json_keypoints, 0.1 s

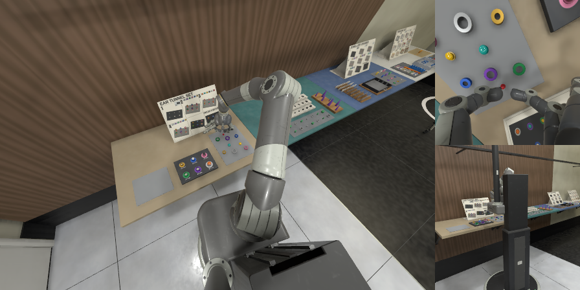R 658 -86 63, 0 2 -100, 36 93 2, 13, tips 0 -21 157, 30 123 158, 0 16 159, -30 121 160. Base. Camera 9 136 870, 55 -16 -82, -28 -96 0
{"arm": {"points": [657.5, -88.4, 183.1, 651.6, -100.9, 62.8, 663.6, -70.3, 63.5], "thumb": [0.0, -20.6, 157.1], "index": [30.3, 123.4, 158.1], "middle": [0.0, 15.6, 158.9], "ring": [-30.3, 120.9, 160.4]}, "base": [0.0, 0.0, 0.000]}

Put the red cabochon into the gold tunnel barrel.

{"arm": {"points": [669.0, -101.9, 165.0, 663.6, -115.4, 44.7, 675.1, -83.4, 45.4], "thumb": [0.0, -19.8, 158.0], "index": [30.3, 124.4, 156.8], "middle": [0.0, 17.6, 159.8], "ring": [-30.3, 125.9, 156.4]}}
